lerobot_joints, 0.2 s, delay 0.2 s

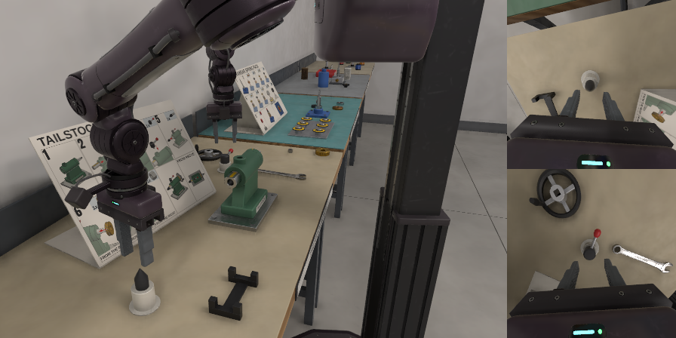R joints 84 67 -122 102 -54 -9 23, 384 -355 113, -1 0 -100, -99 -16 1, 48. L joints 69 54 -98 90 -65 -13 4, 452 288 112, 0 0 -100, 86 -51 0, 43. Torso joints 931. Base. Camera 212 817 494, 6 -92 -38, -100 -7 0
{"right_j1.pos": 83.7, "right_j2.pos": 67.4, "right_j3.pos": -121.6, "right_j4.pos": 102.1, "right_j5.pos": -53.8, "right_j6.pos": -9.5, "right_j7.pos": 23.4, "right_grip.pos": 43, "left_j1.pos": 68.7, "left_j2.pos": 53.6, "left_j3.pos": -97.9, "left_j4.pos": 90.5, "left_j5.pos": -64.7, "left_j6.pos": -12.9, "left_j7.pos": 4.2, "left_grip.pos": 39, "t1.pos": 931.4, "forward.pos": 0.0, "left.pos": 0.0, "turn_left.pos": 0.0}

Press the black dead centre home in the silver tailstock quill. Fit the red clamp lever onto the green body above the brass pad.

{"right_j1.pos": 81.3, "right_j2.pos": 66.2, "right_j3.pos": -122.2, "right_j4.pos": 99.6, "right_j5.pos": -50.5, "right_j6.pos": -9.6, "right_j7.pos": 21.1, "right_grip.pos": 48, "left_j1.pos": 68.8, "left_j2.pos": 53.7, "left_j3.pos": -97.9, "left_j4.pos": 90.7, "left_j5.pos": -64.9, "left_j6.pos": -12.9, "left_j7.pos": 4.4, "left_grip.pos": 39, "t1.pos": 930.6, "forward.pos": 0.1, "left.pos": 0.0, "turn_left.pos": 0.0}
